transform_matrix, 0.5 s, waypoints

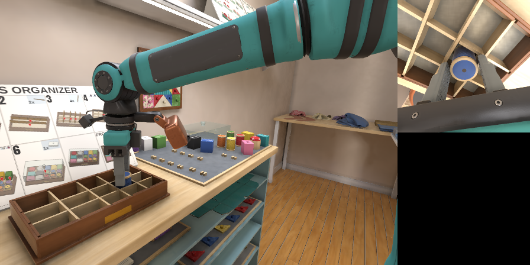R 672 -55 909, 0 0 -100, 39 -92 0, 44. Camera 365 355 1136, 27 -94 -22, -96 -28 4
matrix: 0.919 0.395 -0.001 0.672 0.395 -0.919 -0.002 -0.055 -0.001 0.002 -1.000 0.909; gripper: 0.044

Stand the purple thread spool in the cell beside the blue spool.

matrix: 0.910 0.412 0.047 0.677 0.411 -0.911 0.026 -0.098 0.053 -0.004 -0.999 0.953; gripper: 0.048
